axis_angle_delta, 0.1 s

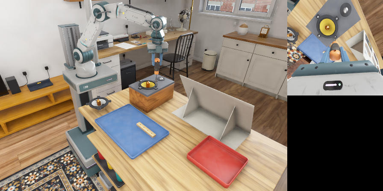R 598 248 320, 0 0 -100, 52 85 0, 31. Base. Camera 1314 -454 718, -65 54 -53, 64 77 0

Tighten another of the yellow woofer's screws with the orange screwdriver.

position: 0.0 0.0 -0.5; rotation: 0.00 0.00 -1.00 14.0; gripper: 2.2
base: 0.0 0.0 0.0
